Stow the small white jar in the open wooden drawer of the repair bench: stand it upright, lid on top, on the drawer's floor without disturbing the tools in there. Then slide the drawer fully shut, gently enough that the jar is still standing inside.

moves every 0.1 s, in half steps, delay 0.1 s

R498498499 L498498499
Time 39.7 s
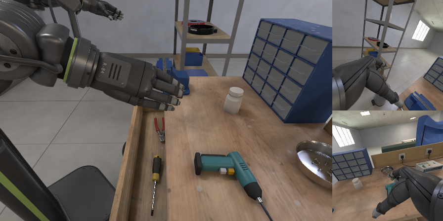C536 R495536323535564568590496457081t513490603i518589604m503589605r489590602l476588586e393546293 L445526469581555478472504404081t513510603i518411604m503411605r489410602l476412586e339512495

R500502500
R508510507500496500500
R521524521501490498500e528522511
R541540541503482500500e551538521
R561558567501472498500e576552532
R579570598498464496500e599558541
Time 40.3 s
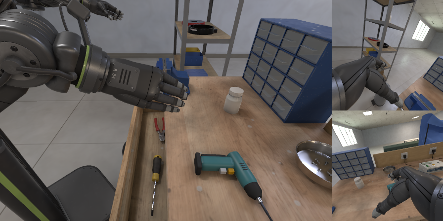C536 R499540328531563571593496463081t513490603i518589604m503589605r489590602l476588586e400551296 L445526469581555478472504404081t513510603i518411604m503411605r489410602l476412586e339512495

R591578633492454493500e621560553
R597580666485446490500e641554564
R596574695476436485500e657542576
R591564715466430475500e665524585 L497500500
R585552720454426468500e669502589
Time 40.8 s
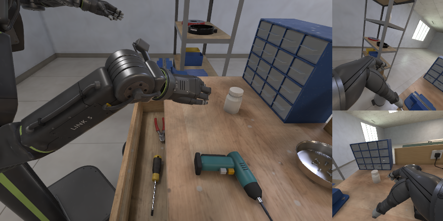C536 R518557360507568573599489501081t513490603i518589604m503589605r489590602l476588586e430562310 L445526469581555478472504404081t513510603i518411604m503411605r489410602l476412586e339512495

R577540710442426460500e668480588
R574528683433430452500e660458584
R574518647425434446500
R578510602422442443500
R583502559421450444500e613418553
